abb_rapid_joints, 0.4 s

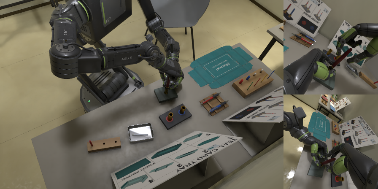R joints 111 41 -115 111 81 -41 33, 480 -81 878, 0 0 -100, 72 70 0, 27, tips 15 26 125, 24 68 126, 6 68 125, -10 41 66, -21 39 59. L joints 18 14 -35 104 44 -35 58, 481 -74 809, 1 -95 -31, -100 0 0, 6, tips 15 -31 124, 16 -62 125, 7 -44 74, -10 -40 66, -21 -39 59. Torso joints 312. Base. Camera 714 -633 1640, -31 45 -84, 80 60 3
T_ROB_R: MoveAbsJ [110.7,40.9,-115.3,111.5,80.7,-40.6,32.9], vmax, fine, tool0;
T_ROB_R: g_MoveTo 26.7;
T_ROB_R: Set_thumb [14.7,25.9,124.6];
T_ROB_R: Set_index [24.2,67.5,125.5];
T_ROB_R: Set_middle [6.3,67.7,125.4];
T_ROB_R: Set_ring [-10.1,40.6,65.7];
T_ROB_R: Set_little [-21.3,38.9,59.5];
T_ROB_L: MoveAbsJ [17.5,14.4,-34.7,103.5,43.7,-35.4,58.1], vmax, fine, tool0;
T_ROB_L: g_MoveTo 6.5;
T_ROB_L: Set_thumb [15.3,-31.4,123.9];
T_ROB_L: Set_index [15.8,-61.8,124.8];
T_ROB_L: Set_middle [6.6,-43.9,73.8];
T_ROB_L: Set_ring [-9.8,-40.2,66.1];
T_ROB_L: Set_little [-21.2,-39.0,59.4];
Set_torso [311.9];
Set_base [0.0,0.0,0.0];

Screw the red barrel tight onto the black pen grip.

T_ROB_R: MoveAbsJ [110.7,40.6,-115.1,111.2,80.9,-40.7,32.9], vmax, fine, tool0;
T_ROB_R: g_MoveTo 24.5;
T_ROB_R: Set_thumb [14.7,29.0,124.6];
T_ROB_R: Set_index [23.7,64.6,125.5];
T_ROB_R: Set_middle [6.3,65.3,125.4];
T_ROB_R: Set_ring [-10.1,40.7,65.9];
T_ROB_R: Set_little [-20.7,39.7,58.6];
T_ROB_L: g_MoveTo 5.8;
T_ROB_L: Set_thumb [15.2,-32.7,124.4];
T_ROB_L: Set_index [15.8,-60.4,125.3];
T_ROB_L: Set_middle [6.6,-43.8,73.9];
T_ROB_L: Set_ring [-9.9,-40.3,66.3];
T_ROB_L: Set_little [-20.9,-38.9,60.0];
